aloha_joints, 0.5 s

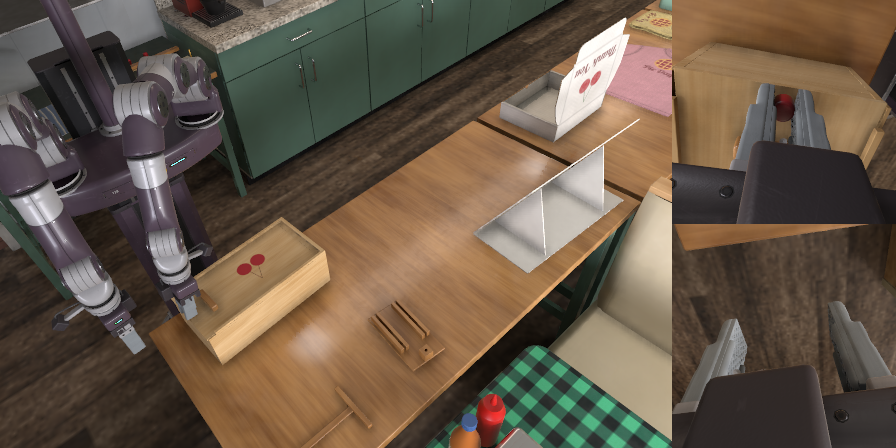R joints 7 40 18 103 0 18 -102, 436 -233 183, 0 0 -100, 100 9 0, 65. L joints -36 58 10 86 14 22 -61, 424 -100 140, 1 -12 -99, -100 -9 0, 16. Torso joints 856. Base. Camera 1240 -154 1092, -60 36 -71, 60 79 -10
[-0.628, 1.010, 0.175, 1.504, 0.240, 0.381, -1.073, 0.17, 0.115, 0.707, 0.314, 1.794, -0.001, 0.323, -1.778, 0.70, 0.856, 0.000, 0.000, 0.000]

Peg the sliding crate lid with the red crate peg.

[-0.627, 1.018, 0.178, 1.499, 0.243, 0.374, -1.077, 0.00, 0.115, 0.708, 0.313, 1.792, -0.001, 0.325, -1.778, 0.70, 0.856, 0.000, 0.000, 0.000]
